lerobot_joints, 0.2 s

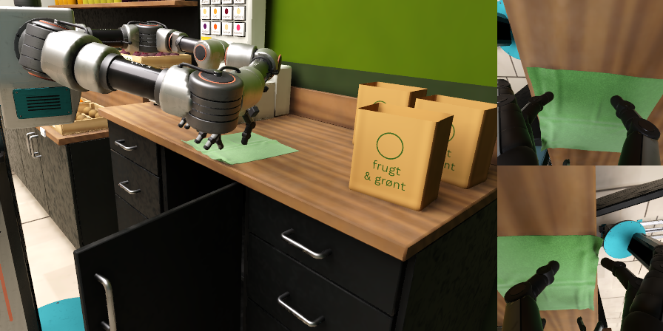R joints 71 51 -68 101 -95 95 39, 505 -245 940, -3 11 -99, -99 -16 2, 64, tips 0 -42 145, 23 103 129, 0 40 146, -23 103 129. L joints 91 12 -96 79 -86 80 74, 538 -24 934, 0 -7 -100, 99 13 -1, 89, tips 0 58 145, 23 -101 130, 0 -49 146, -23 -103 129. Torso joints 677. Base. Camera 6 -1209 1264, 47 82 -34, 87 -49 2
{"right_j1.pos": 70.8, "right_j2.pos": 51.2, "right_j3.pos": -68.4, "right_j4.pos": 101.4, "right_j5.pos": -94.6, "right_j6.pos": 95.0, "right_j7.pos": 38.9, "right_grip.pos": 51, "right_thumb_x.pos": 0.0, "right_thumb_y.pos": -42.0, "right_thumb_z.pos": 144.8, "right_index_x.pos": 23.0, "right_index_y.pos": 102.6, "right_index_z.pos": 128.9, "right_middle_x.pos": 0.0, "right_middle_y.pos": 40.1, "right_middle_z.pos": 146.3, "right_ring_x.pos": -23.0, "right_ring_y.pos": 102.7, "right_ring_z.pos": 128.9, "left_j1.pos": 90.8, "left_j2.pos": 12.3, "left_j3.pos": -96.2, "left_j4.pos": 79.5, "left_j5.pos": -86.4, "left_j6.pos": 80.4, "left_j7.pos": 74.5, "left_grip.pos": 71, "left_thumb_x.pos": 0.0, "left_thumb_y.pos": 58.0, "left_thumb_z.pos": 145.5, "left_index_x.pos": 23.0, "left_index_y.pos": -101.5, "left_index_z.pos": 130.3, "left_middle_x.pos": 0.0, "left_middle_y.pos": -49.2, "left_middle_z.pos": 146.4, "left_ring_x.pos": -23.0, "left_ring_y.pos": -102.8, "left_ring_z.pos": 128.9, "t1.pos": 677.1, "forward.pos": 0.0, "left.pos": 0.0, "turn_left.pos": 0.0}

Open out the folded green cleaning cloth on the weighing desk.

{"right_j1.pos": 72.5, "right_j2.pos": 46.8, "right_j3.pos": -69.1, "right_j4.pos": 95.6, "right_j5.pos": -96.5, "right_j6.pos": 96.2, "right_j7.pos": 38.4, "right_grip.pos": 53, "right_thumb_x.pos": 0.0, "right_thumb_y.pos": -43.1, "right_thumb_z.pos": 144.7, "right_index_x.pos": 23.0, "right_index_y.pos": 102.7, "right_index_z.pos": 128.5, "right_middle_x.pos": 0.0, "right_middle_y.pos": 40.4, "right_middle_z.pos": 146.3, "right_ring_x.pos": -23.0, "right_ring_y.pos": 102.8, "right_ring_z.pos": 128.4, "left_j1.pos": 91.0, "left_j2.pos": 10.7, "left_j3.pos": -96.0, "left_j4.pos": 75.8, "left_j5.pos": -86.1, "left_j6.pos": 81.0, "left_j7.pos": 71.9, "left_grip.pos": 63, "left_thumb_x.pos": 0.0, "left_thumb_y.pos": 50.5, "left_thumb_z.pos": 144.4, "left_index_x.pos": 23.0, "left_index_y.pos": -102.1, "left_index_z.pos": 129.2, "left_middle_x.pos": 0.0, "left_middle_y.pos": -44.2, "left_middle_z.pos": 146.5, "left_ring_x.pos": -23.0, "left_ring_y.pos": -102.5, "left_ring_z.pos": 129.3, "t1.pos": 677.1, "forward.pos": 0.0, "left.pos": 0.0, "turn_left.pos": 0.0}
